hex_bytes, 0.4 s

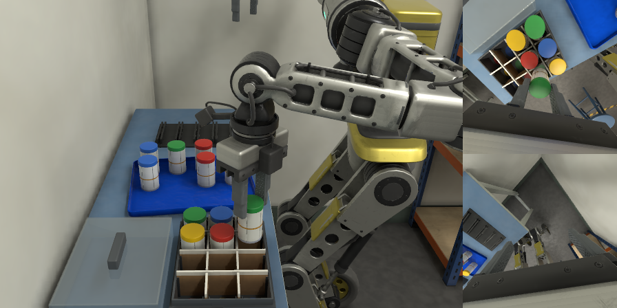R 44 266 1365, 0 100 0, 47 0 88, 110. L 35 404 567, 0 100 0, 69 0 72, 39. Base. Camera 533, 0 48 87, 100 -1 0

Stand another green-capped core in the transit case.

8008008008008008000007EB824900800800800AFF800800800
